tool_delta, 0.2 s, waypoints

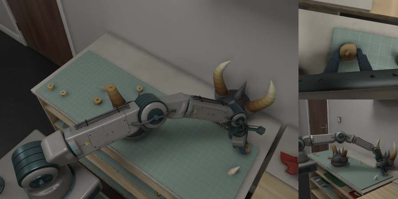R 432 1012 502, 41 90 -16, -36 0 -93, 37. Base. Camera 1042, 1 80 60, 100 -2 0

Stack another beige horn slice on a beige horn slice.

R500500500500500500490 B500500500
